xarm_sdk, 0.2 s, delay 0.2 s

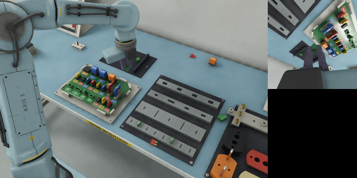R 516 49 134, 1 0 -100, -87 50 -1, 12. Camera 12 -327 703, 55 39 -74, 53 -84 -5
arm.set_servo_cartesian([516.1, 48.7, 133.9, -179.6, 0.0, -119.9])
arm.set_gripper_position(137)

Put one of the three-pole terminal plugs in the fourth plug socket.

arm.set_servo_cartesian([430.0, 128.3, 110.1, -179.7, -0.3, -96.0])
arm.set_gripper_position(0)
